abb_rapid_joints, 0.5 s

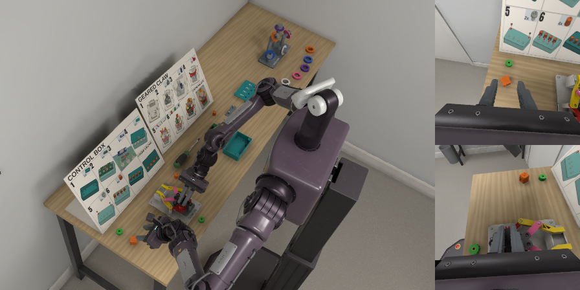R joints 52 33 -97 95 -24 -5 -134, 395 69 82, 7 71 -71, 100 -9 1, 11. L joints 16 74 -67 119 5 -44 -99, 444 279 119, 67 1 -74, 2 -100 0, 37. Torso joints 862. Base. Camera 35 915 1674, 18 -58 -79, -88 -45 13
T_ROB_R: MoveAbsJ [52.2,33.4,-96.7,94.6,-24.1,-5.4,-133.5], vmax, fine, tool0;
T_ROB_R: g_MoveTo 10.6;
T_ROB_L: MoveAbsJ [16.4,74.0,-66.9,119.1,4.9,-43.9,-98.9], vmax, fine, tool0;
T_ROB_L: g_MoveTo 37.4;
Set_torso [862.2];
Set_base [0.0,0.0,0.0];

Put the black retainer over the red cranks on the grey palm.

T_ROB_R: MoveAbsJ [51.6,32.8,-97.0,93.1,-23.6,-4.8,-134.2], vmax, fine, tool0;
T_ROB_R: g_MoveTo 0.0;
T_ROB_L: MoveAbsJ [16.5,74.0,-66.8,119.0,4.7,-43.9,-98.8], vmax, fine, tool0;
Set_base [0.1,0.0,0.0];
